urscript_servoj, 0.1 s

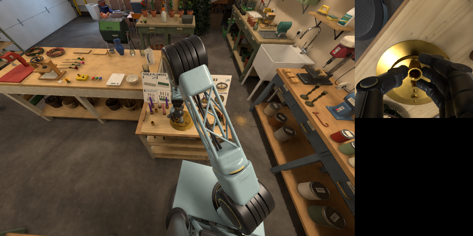R joints -45 49 -13 108 24 25 -38, 575 357 80, 0 0 -100, 61 79 0, 22, tips 0 -21 174, 30 17 175, 0 24 178, -30 17 175. Torso joints 704. Camera 10 220 964, 55 13 -83, 23 -97 0
servoj([-0.7891, 0.8631, -0.2315, 1.8853, 0.4167, 0.4384, -0.6600])
rq_move(218)
set_thumb([0.000, -0.021, 0.174])
set_index([0.030, 0.017, 0.175])
set_middle([0.000, 0.024, 0.178])
set_ring([-0.030, 0.017, 0.175])
set_torso([0.704])

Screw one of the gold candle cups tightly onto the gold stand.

servoj([-0.8274, 0.8681, -0.2801, 1.8848, 0.4928, 0.4555, -0.4950])
rq_move(243)
set_thumb([0.000, 0.000, 0.165])
set_index([0.030, 0.010, 0.173])
set_middle([0.000, 0.007, 0.173])
set_ring([-0.030, 0.010, 0.173])
